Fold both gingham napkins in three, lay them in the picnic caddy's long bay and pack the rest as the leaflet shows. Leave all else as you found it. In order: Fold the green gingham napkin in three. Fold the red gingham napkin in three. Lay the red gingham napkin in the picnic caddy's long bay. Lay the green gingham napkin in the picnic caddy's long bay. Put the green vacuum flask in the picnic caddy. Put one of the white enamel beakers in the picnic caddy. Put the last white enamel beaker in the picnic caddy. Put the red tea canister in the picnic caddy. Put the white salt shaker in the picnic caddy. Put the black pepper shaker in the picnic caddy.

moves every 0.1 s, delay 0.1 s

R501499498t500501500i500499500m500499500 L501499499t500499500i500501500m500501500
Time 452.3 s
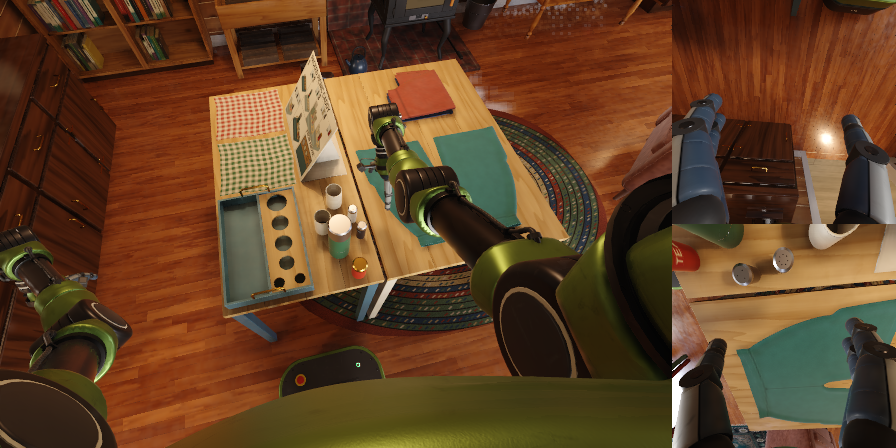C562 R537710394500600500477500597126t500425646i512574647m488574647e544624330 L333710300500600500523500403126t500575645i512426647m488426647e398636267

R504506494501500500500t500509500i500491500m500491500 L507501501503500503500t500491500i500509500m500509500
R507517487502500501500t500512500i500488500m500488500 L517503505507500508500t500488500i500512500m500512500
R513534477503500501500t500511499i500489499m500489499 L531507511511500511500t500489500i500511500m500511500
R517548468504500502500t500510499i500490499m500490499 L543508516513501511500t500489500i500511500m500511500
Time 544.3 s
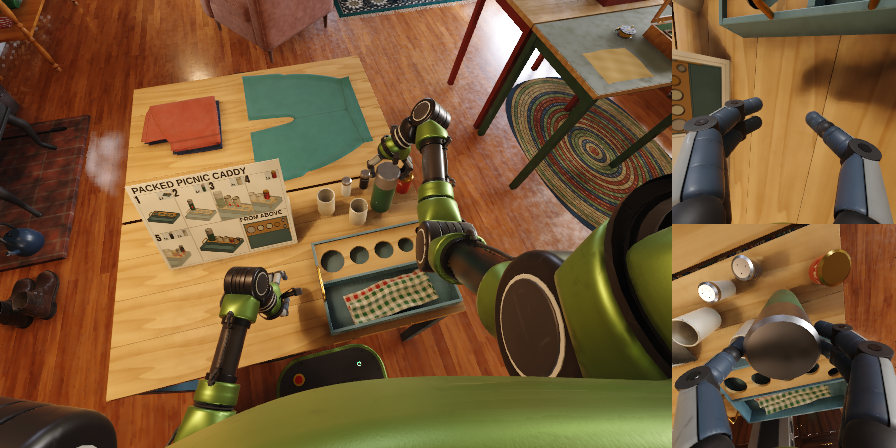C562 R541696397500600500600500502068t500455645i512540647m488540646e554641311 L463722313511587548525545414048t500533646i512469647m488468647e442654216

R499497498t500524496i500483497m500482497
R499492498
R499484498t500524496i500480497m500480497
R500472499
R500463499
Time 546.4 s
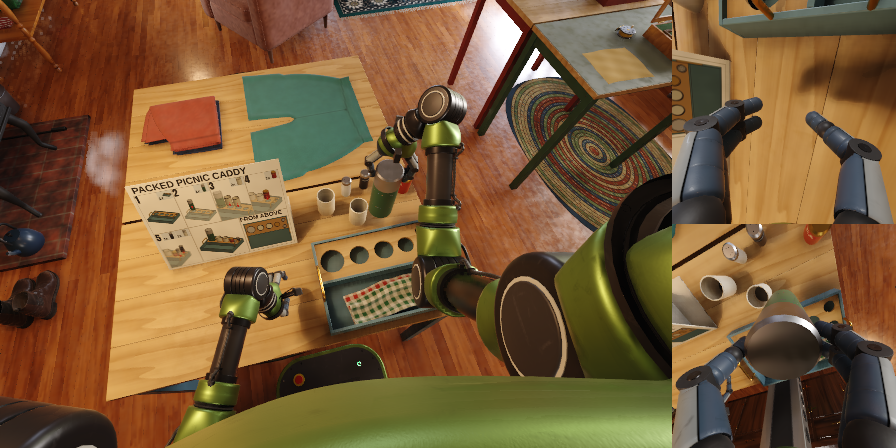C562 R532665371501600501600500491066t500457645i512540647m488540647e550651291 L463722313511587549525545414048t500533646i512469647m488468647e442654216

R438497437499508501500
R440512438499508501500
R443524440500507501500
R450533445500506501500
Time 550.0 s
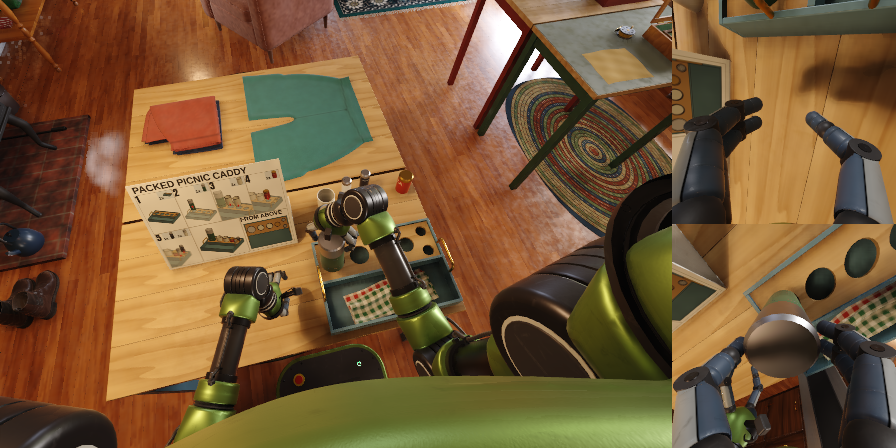C562 R499694339500600500597500476078t500451645i512546647m488546647e553656259 L463722313511587549525545414048t500533646i512469647m488468647e442654216

hold
Rt500501500
R500493499
R500482499
R502470503500501500500
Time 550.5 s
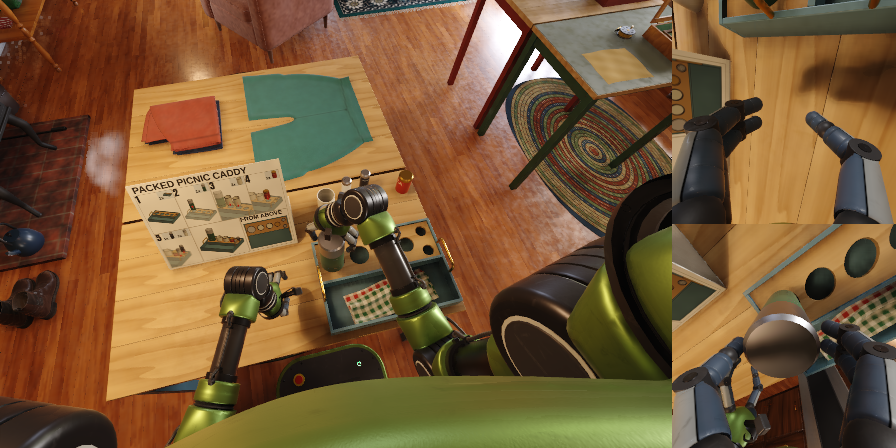C562 R499693339500600500597500476081t500450645i512548647m488548647e552656259 L463722313511587548525545414048t500533646i512469647m488468647e442654216

R506462510500502500500
R512472525500504499500
R520494541500507499500
R526516555500509499500
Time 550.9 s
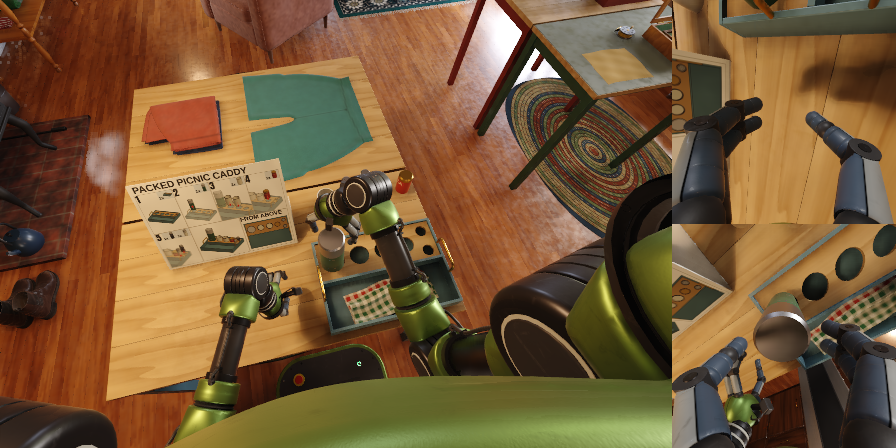C562 R501683344500600500596500474081t500450645i512548647m488548647e550656266 L463722313511587549525545414048t500533646i512469647m488468647e442654217

R529531563500510500500
R532537565500511500500
R533539564501511500500
R534540561501511499500
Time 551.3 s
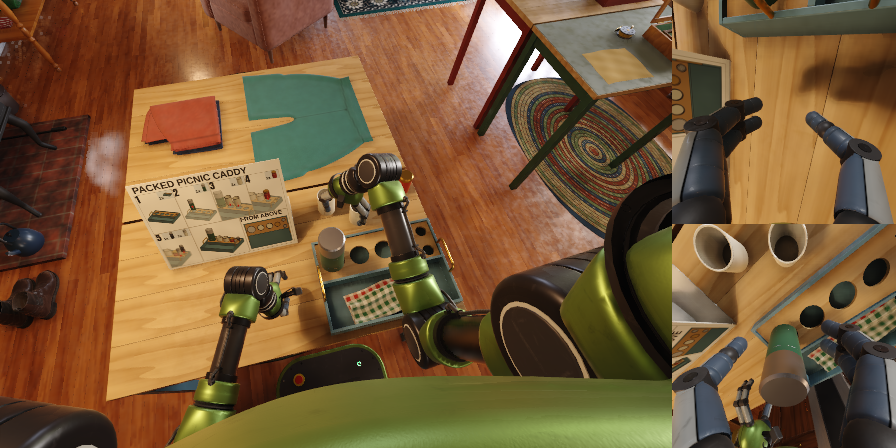C562 R510693363500600499593500463081t500450645i512548647m488548647e548654277 L463722313511587548525545414048t500533646i512469647m488468647e442654216

R531540559501511499500
R525538548501509499500
R516534531
R509526515
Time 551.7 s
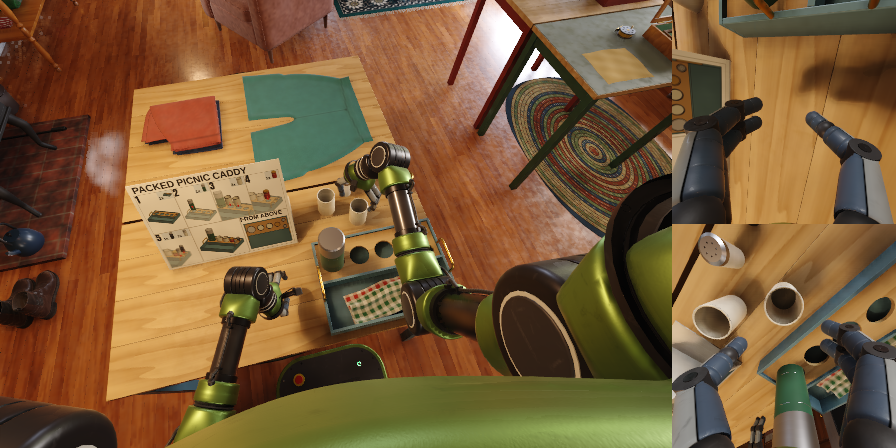C562 R519705381500600499588499453081t500450645i512548647m488548647e547651289 L463722313511587548525545414048t500533646i512469647m488468647e442654216

R504516505502501500500
R501507501
hold
hold
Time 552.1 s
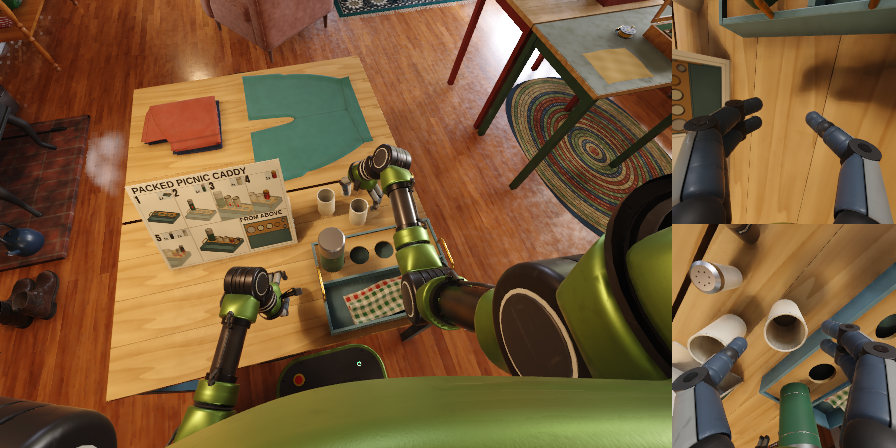C562 R520711384501600500588499452081t500450645i512548647m488548647e548651290 L463722313511587549525545414048t500533646i512469647m488468647e442654216

hold
hold
hold
R500508496
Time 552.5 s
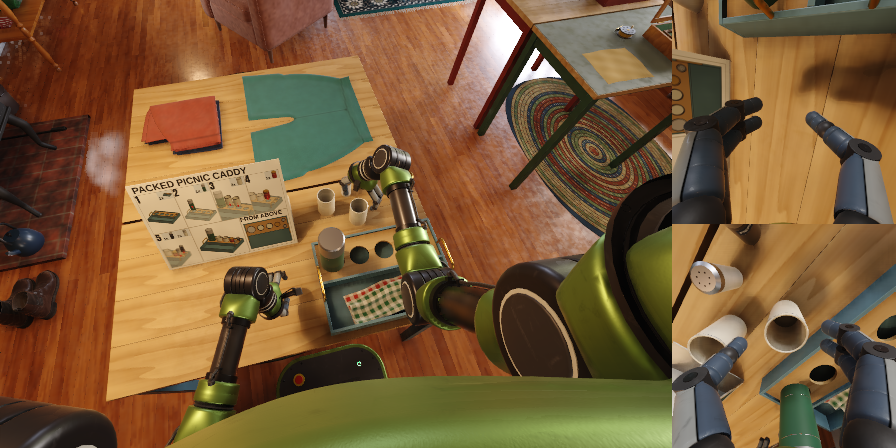C562 R520711384501600500588500452081t500450645i512548647m488548647e548651290 L463722313511587548525545414048t500533646i512469647m488468647e442654216

R500517493
R499524493
R499525494
R499523497
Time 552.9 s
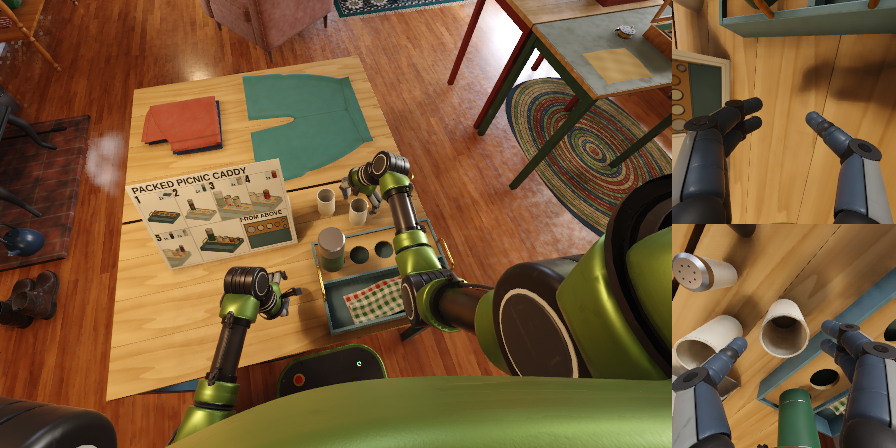C562 R520717382501600500588499452081t500450645i512548647m488548647e548651289 L463722313511587549525545414048t500533646i512469647m488468647e442654216

R500521497
R500514498
hold
hold
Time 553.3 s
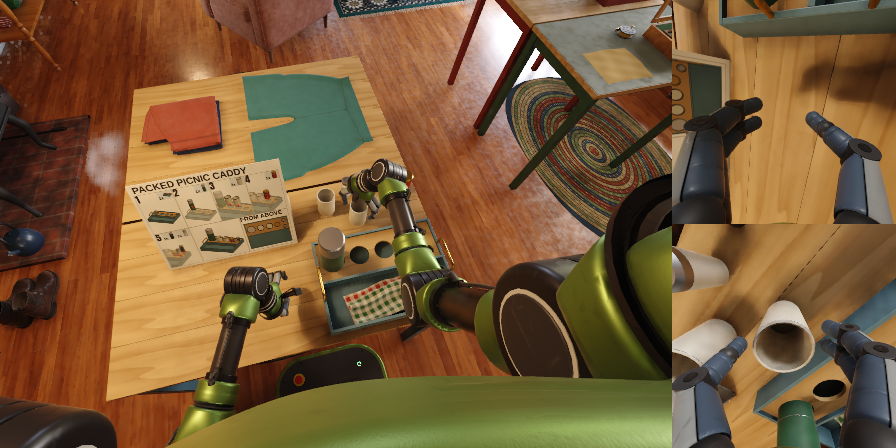C562 R520723382501600500588499452081t500450645i512548647m488548647e548651289 L463722313511587548525545414048t500533646i512469647m488468647e442654216

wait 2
Rt500506500i500495500m500495500
hold
Rt500506500i500495500m500495500
Rt500506500i500495500m500495500
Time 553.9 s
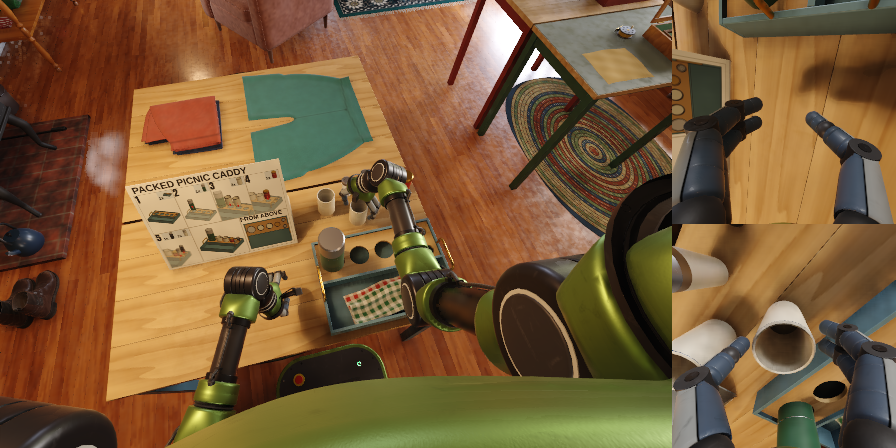C562 R520723382501600500588500452073t500455645i512544647m488545647e548651289 L463722313511587548525545414048t500533646i512469647m488468647e442654216

Rt500505500i500495500m500495500
Rt500505500i500495500m500495500
Rt500505500i500495500m500495500
Rt500505500i500495500m500495500
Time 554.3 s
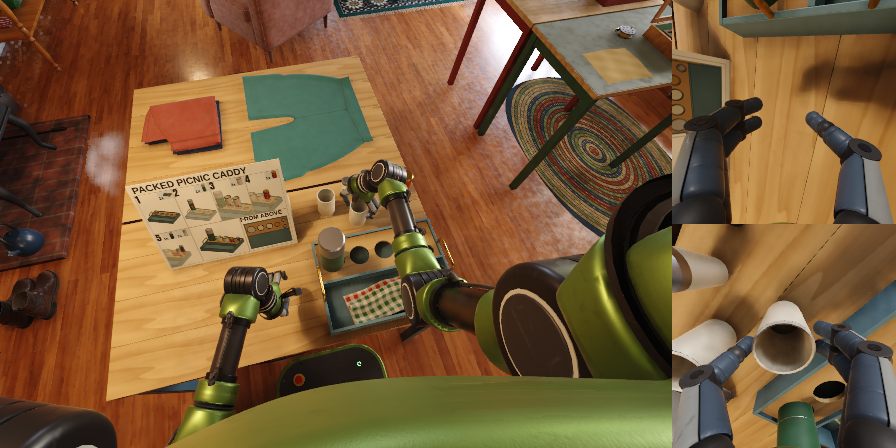C562 R520723382501600500588500452060t500461645i512538647m488539647e548651289 L463722313511587549525545414048t500533646i512469647m488468647e442654216

Rt500505500i500495500m500495500
Rt500505500i500495500m500495500
Rt500499500i500500499m500495500
Rt500503500i500498500m500498500
Rt500510499i500493499m500494499
Rt500517497i500488498m500490498
Rt500517496i500486498m500488498
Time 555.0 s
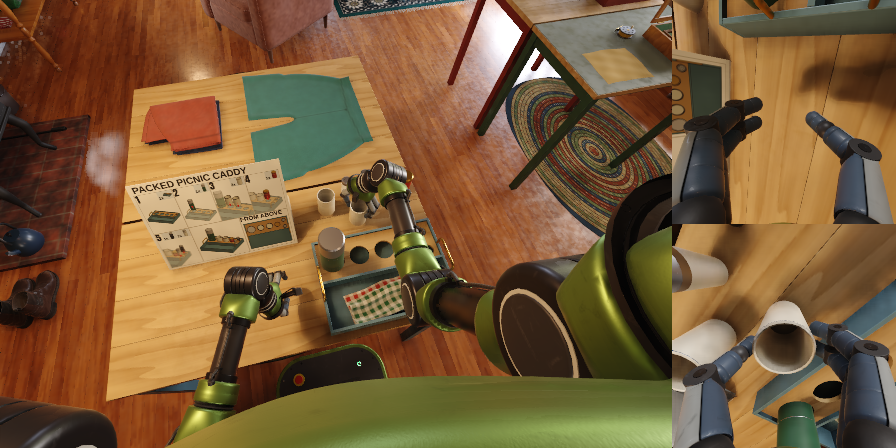C562 R520723382501600500588500452052t500466645i512535647m488534647e548651289 L463722313511587549525545414048t500533646i512469647m488468647e442654216

Rt500517495i500485497m500486497
Rt500517496
R500498499t500516496
R500495500
R500490500
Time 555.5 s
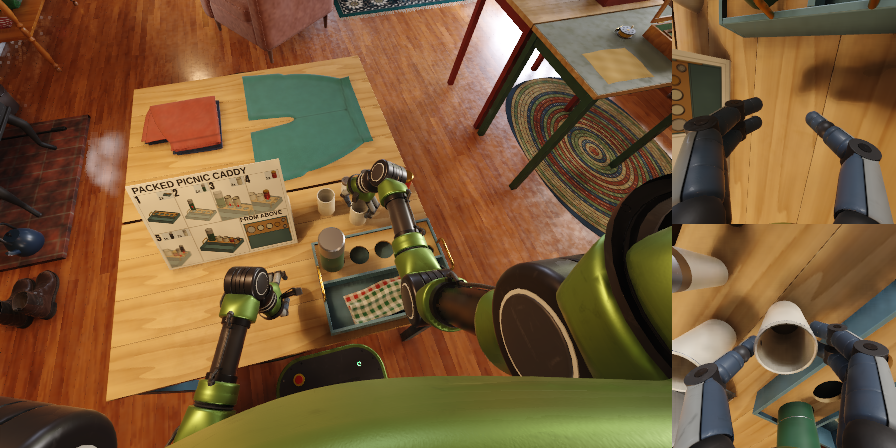C562 R520723382501600500588500452051t500466645i512535646m488534647e547651289 L463722313511587549525545414048t500533646i512469647m488468647e442654216

R500481500
R500470499
R500463499
R500463499
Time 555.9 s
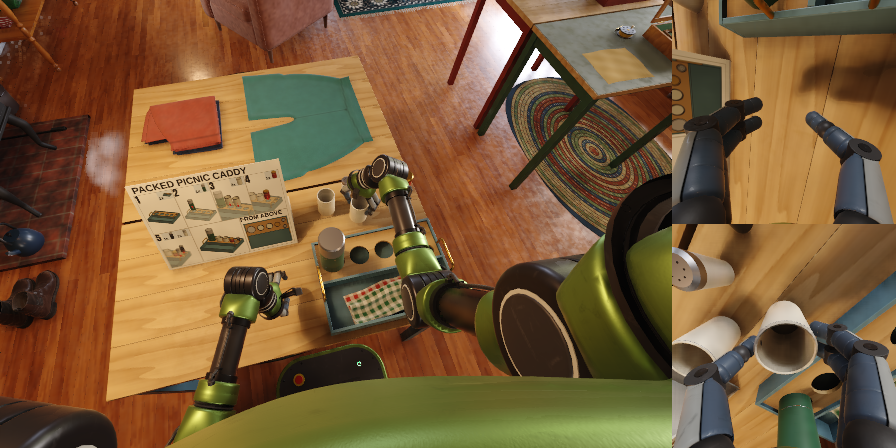C562 R520715382500600500588500452051t500466645i512535646m488534647e548652288 L463722313511587548525545414048t500533646i512469647m488468647e442654216

R500471499
R500482499
hold
hold
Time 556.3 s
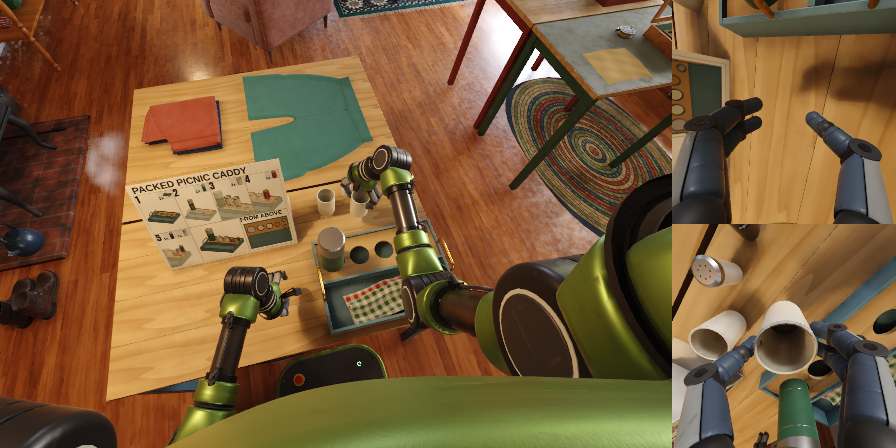C562 R520708382501600500588500452051t500466645i512535646m488534647e548652288 L463722313511587548525545414048t500533646i512469647m488468647e442654216

hold
hold
R500488492500502501500
R499479481500505501500
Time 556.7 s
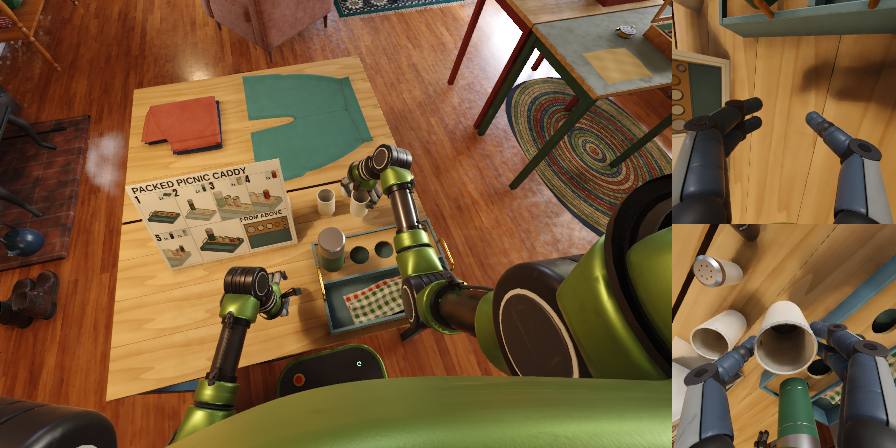C562 R520707381500600500587500452051t500466645i512535646m488534647e548652287 L463722313511587548525545414048t500533646i512469647m488468647e442654216

R498479458500511500500
R497485437500517500500
R497490422500522500500
R497493418500523500500
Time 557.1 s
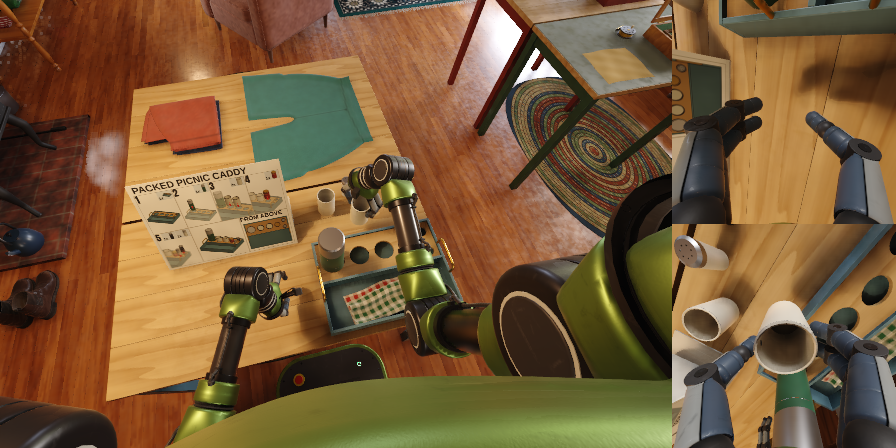C562 R519702365500600500579500438051t500466645i512535646m488534647e550655270 L463722313511587548525545414048t500533646i512469647m488468647e442654216

R498501426500521500500
R499509440499518501500
R500517460499512501500
R500521478 L500500500
